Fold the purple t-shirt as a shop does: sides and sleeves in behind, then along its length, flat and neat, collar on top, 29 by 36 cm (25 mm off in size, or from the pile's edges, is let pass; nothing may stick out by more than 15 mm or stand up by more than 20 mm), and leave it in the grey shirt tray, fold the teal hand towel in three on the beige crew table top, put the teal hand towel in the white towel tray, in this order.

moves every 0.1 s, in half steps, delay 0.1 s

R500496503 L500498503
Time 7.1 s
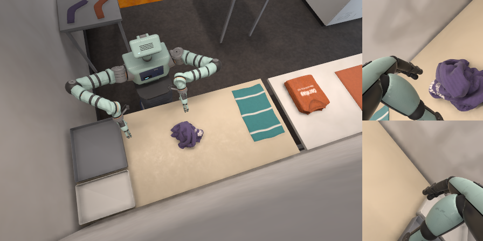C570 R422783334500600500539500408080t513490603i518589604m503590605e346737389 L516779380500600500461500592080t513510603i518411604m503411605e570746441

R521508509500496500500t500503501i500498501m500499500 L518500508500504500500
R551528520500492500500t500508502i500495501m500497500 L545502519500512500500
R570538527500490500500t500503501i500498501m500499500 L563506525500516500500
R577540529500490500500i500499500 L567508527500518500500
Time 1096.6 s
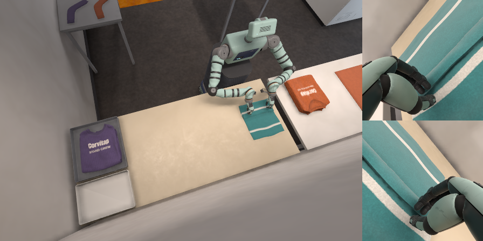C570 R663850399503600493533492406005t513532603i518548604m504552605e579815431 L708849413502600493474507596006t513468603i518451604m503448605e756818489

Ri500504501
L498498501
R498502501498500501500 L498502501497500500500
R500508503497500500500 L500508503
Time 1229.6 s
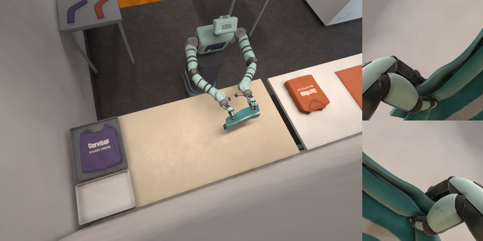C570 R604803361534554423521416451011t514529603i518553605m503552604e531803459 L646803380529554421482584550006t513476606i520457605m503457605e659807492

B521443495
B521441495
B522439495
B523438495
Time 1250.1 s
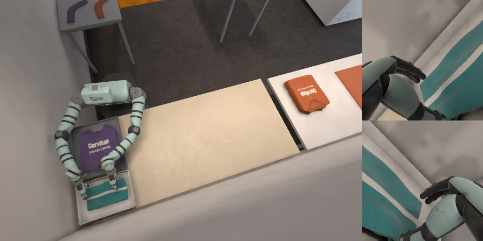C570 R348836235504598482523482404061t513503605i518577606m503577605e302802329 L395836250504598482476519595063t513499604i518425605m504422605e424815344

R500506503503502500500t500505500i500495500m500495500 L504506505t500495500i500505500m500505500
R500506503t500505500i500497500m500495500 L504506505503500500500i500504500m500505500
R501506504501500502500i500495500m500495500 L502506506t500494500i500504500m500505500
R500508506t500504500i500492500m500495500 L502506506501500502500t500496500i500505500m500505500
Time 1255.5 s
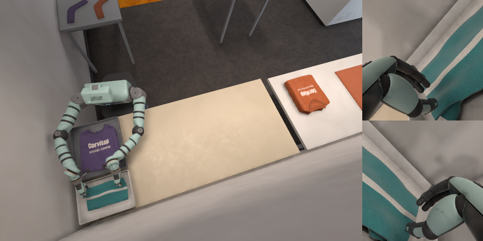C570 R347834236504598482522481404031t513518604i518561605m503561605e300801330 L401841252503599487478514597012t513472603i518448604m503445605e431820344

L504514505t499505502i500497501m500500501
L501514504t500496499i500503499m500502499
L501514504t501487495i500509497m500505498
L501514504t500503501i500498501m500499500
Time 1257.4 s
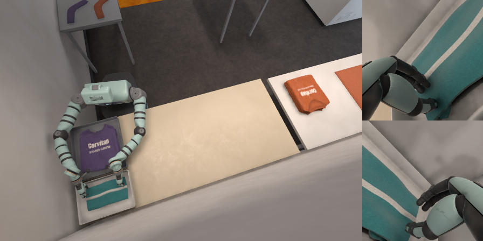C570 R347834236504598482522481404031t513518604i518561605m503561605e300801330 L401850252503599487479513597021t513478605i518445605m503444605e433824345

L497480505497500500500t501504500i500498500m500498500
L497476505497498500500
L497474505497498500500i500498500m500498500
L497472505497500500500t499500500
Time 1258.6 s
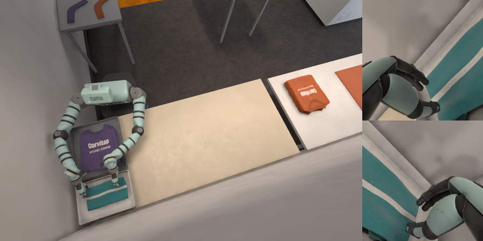C570 R347834236504598482522481404031t513518604i518561605m503561605e300801330 L398834253504598482477519596031t513482605i518439605m503439605e431818344

hold
hold
hold
R502486506499500498500t500497500i500503500m500503500 L502488506t500503500i500497500m500497500
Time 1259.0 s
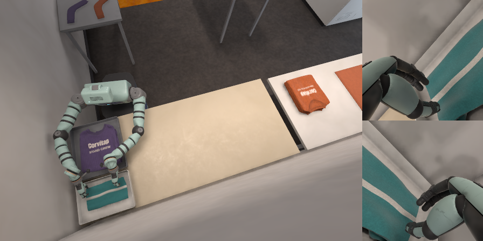C570 R347834236504598482522481404031t513518604i518561605m503561605e300801330 L398834253504598481477519596031t513483605i518439605m503439605e431818344

R505478509 L504480507t500502500i500498500m500498500
R505476509t500494500i500506500m500506500 L502476509t500506500i500494500m500494500
R505476509498502501500t500498500i500502500m500502500 L502476509t500502500i500499500m500498500
R505478509t500494500i500506500m500506500 L504478507t500506500i500494500m500494500
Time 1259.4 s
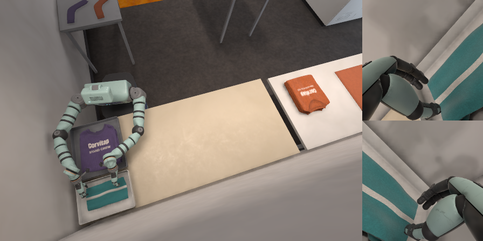C570 R348830237504598481522481404040t512513604i518566605m503566605e300799330 L399830254504598481477519595039t512487605i518435605m503434605e431816344

R505478509500502500500t500498500i500502500m500502500 L504478507500502500500t500501500i500499500m500499500
R505476509t500493500i500506500m500507500e516488500 L502476509t500506500i500493500m500494500
R505476509500502500500t500498500i500501500m500502500 L502476509t500502500i500499500m500499500
R505476509t500493500i500506500m500506500 L502476509t500507500i500494500m500494500
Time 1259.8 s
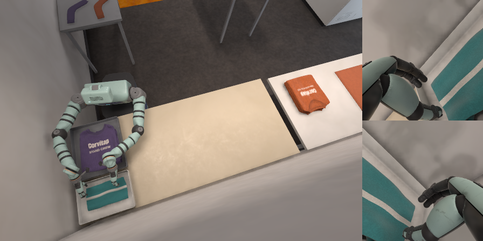C570 R349825238504598481520481404050t512508605i518571606m503571605e301796331 L399825255504598481478519596048t512491605i518430605m503430605e431814344

R505478509t500498500i500502500m500501500 L502478509499500498500t500502500i500498500m500498500
R505476506497502500500t500493500i500507500m500507500 L502478509t500507500i500493500m500493500
R505476506t501497500i500503500m500503500 L502478509t500503500i500497500m501497500
R505478509500502500500t501492500i500507500m500507500 L502478509t500508500i500493500m501492500
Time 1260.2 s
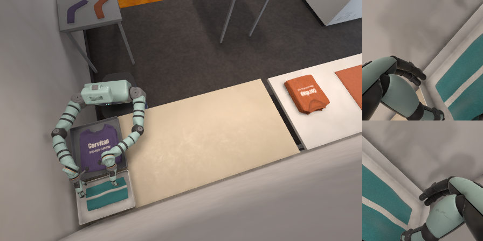C570 R350820239504598480519480404061t513502605i518576606m503577605e301794331 L399820256505598481478520596060t512497605i518424606m503424606e431812344

R505478509t500496500i500503500m500503500 L502476509498502501500t500504500i500497500m500496500
R505476509t500492500i500508500m500507500 L502476509t500508500i500492500m500492500e503484500
R505476509500502500500t500497500i500503500m500504500 L502478509t501504500i500496500m500496500
R505478509t500493499i500507499m500508500 L502478509t501508499i500492499m500492500
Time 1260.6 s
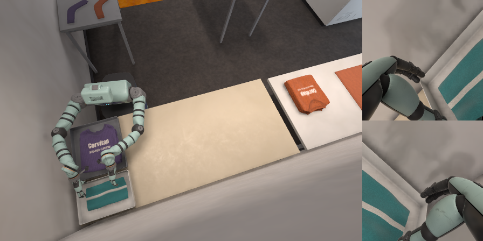C570 R351816240504598481518480404076t513495605i518583606m503583605e303792331 L400816257504598480479520596075t513505605i518417606m504417606e432809344

R505478509t500495499i500505499m500507500 L502478509t500506498i500494498m500493499
R504484507497500500500t500495499 L502486506
hold
Li500499500m500499500
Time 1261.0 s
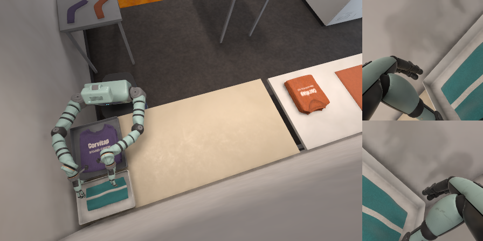C570 R351814240504598479518479404080t513489603i518587605m503590606e303791332 L400814257504598480479520596080t512510603i518411604m503411605e432808344

hold
Ri500502499
hold
B499501500
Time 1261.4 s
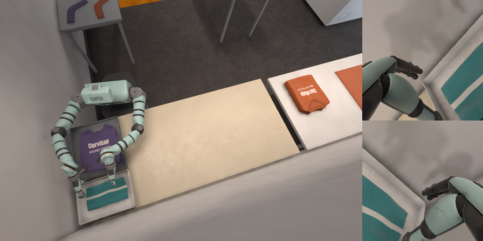C570 R351814240504598479518479404080t513489603i518586605m503590606e303791332 L400814257504598480479520596080t512511603i518410604m503410605e432808344

B495506501
L502496506 B490513503
B485519505
B480526507
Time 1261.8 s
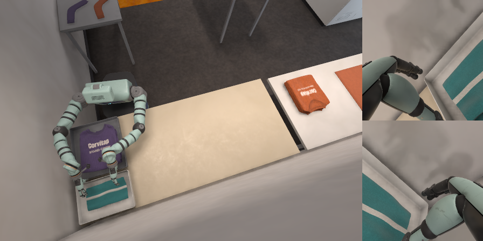C570 R359814246505598480519479404080t513489603i518586605m503590606e308790336 L408814264504598480478520595080t512511603i518410604m503410605e438808350

B475532509
B471537510
B467542510
B464545511
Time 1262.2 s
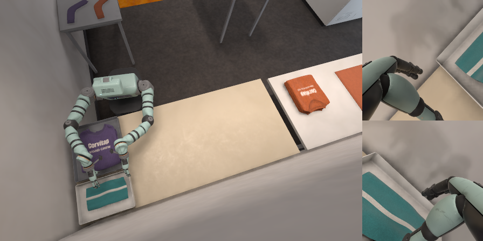C570 R381814262505598480522479405080t513489603i518586605m503590606e326790349 L429814281505598480475520595080t512511603i518410604m503410605e455808367

B462548513
B460551514
B458553514
B457554514
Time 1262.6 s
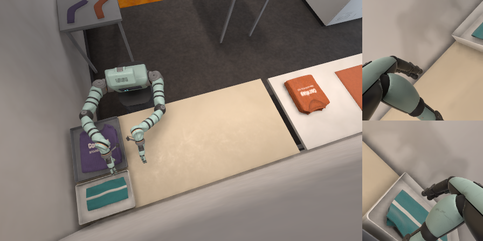C570 R405814281506598480525479405080t513489603i518586605m503590606e350791369 L452814302506598481472520594080t512511603i518410604m503410605e478808392

B458553514
B459552513
B461551513
B462548513
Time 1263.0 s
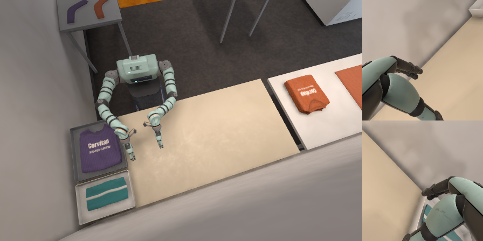C570 R436814308507598480530479407080t513489603i518586605m503590606e374791390 L482814331506598481467520592080t512511603i518410604m503410605e500808418

R500498503 B465544511
B469540510
B472535509
B476530508
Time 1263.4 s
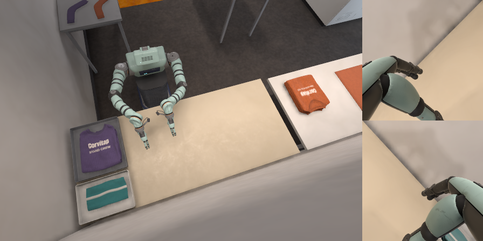C570 R454814325507598480532479408080t513489603i518586605m503590606e391791407 L499814349507598481465520591080t512511603i518411604m503410605e517808439

B482524506
B487517504
B492511503
B496504501
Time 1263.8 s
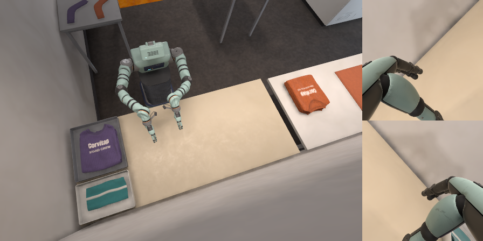C570 R463814333507598480534479408080t513489603i518586605m503590606e400791415 L508814358507598481463520591080t512511603i518411604m503410605e524808449

hold
hold
hold
hold
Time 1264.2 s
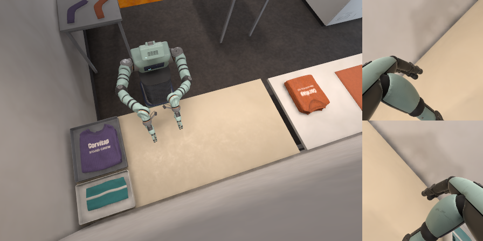C570 R462814333508598480533479408080t513489603i518586605m503590606e399791415 L507814358507598481463520591080t512511603i518411604m503410605e524808449

hold
hold
hold
hold
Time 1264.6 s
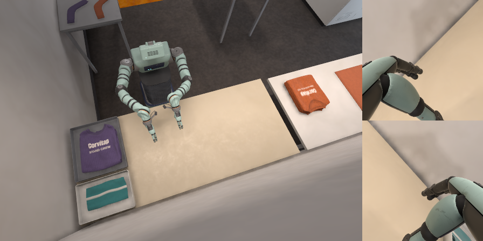C570 R462814333508598480533479408080t513489603i518586605m503590606e399791415 L507814358507598481463520591080t512511603i518411604m503410605e524808449

hold
hold
hold
hold
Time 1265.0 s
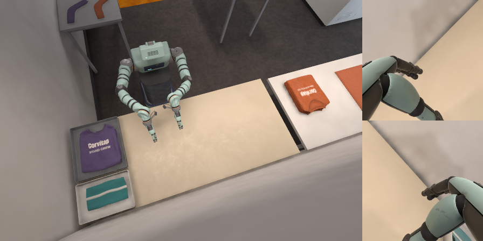C570 R462814333507598480533479408080t513489603i518586605m503590606e399791415 L507814358507598481463520591080t512511603i518411604m503410605e524808449

hold
hold
hold
hold
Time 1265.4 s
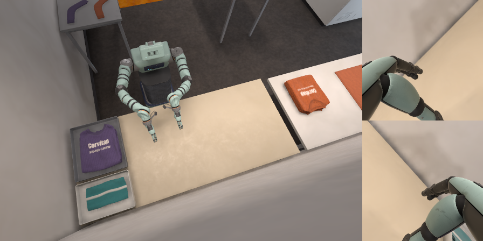C570 R462814333507598480533479408080t513489603i518586605m503590606e399791415 L507814358507598481463520591080t512511603i518411604m503410605e524808449

done
